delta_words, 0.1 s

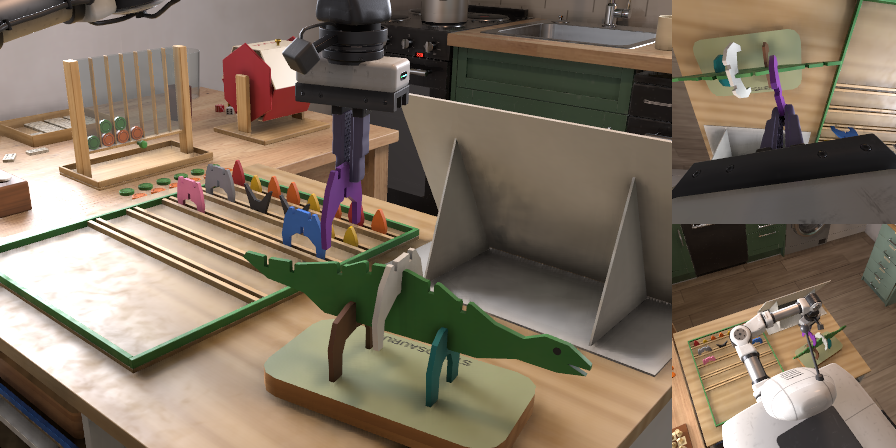R 16 251 791, -1 100 0, -91 -1 41, 5. Base. Camera 487, 0 37 93, 100 0 0

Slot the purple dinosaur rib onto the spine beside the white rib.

R right 24 down 21 near 32 cw 5 tipright 1 close 5 B500500500
